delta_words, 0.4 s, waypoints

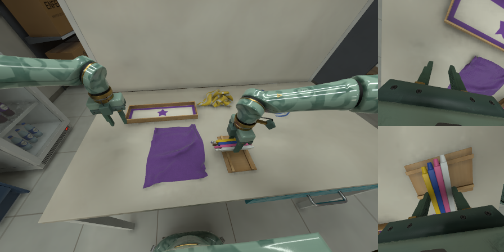R 187 448 295, 0 100 0, 9 0 -100, 52. L -296 389 366, -1 100 0, 96 1 27, 39. Base. Head -6 49. Camera 1309, 0 75 66, 100 0 0

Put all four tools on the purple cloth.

R left 162 up 9 away 29 tipaway 0 close 7 L right 0 B500500500
